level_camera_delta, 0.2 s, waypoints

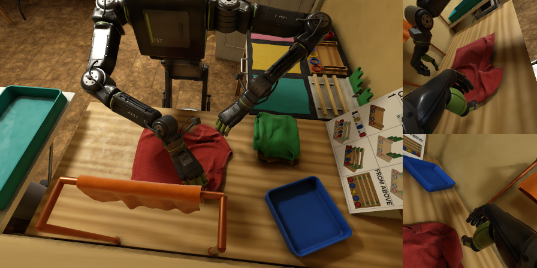R -10 688 227, 17 96 -23, 55 -29 -78, 34, tips 15 23 124, 21 71 125, 4 71 125, -13 72 121, -28 73 110. L 105 709 466, 0 100 0, 89 0 46, 26, tips 15 -26 124, 21 -67 125, 4 -67 125, -13 -68 122, -28 -70 110. Base. Camera 812, 0 86 52, 100 0 0

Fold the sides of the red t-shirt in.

R458495501505510504501t500499500i500501500m500500500r500501500l500500500 L500500500500500500501t500500500i500500500m500500500r500500500l500500500 B500500500
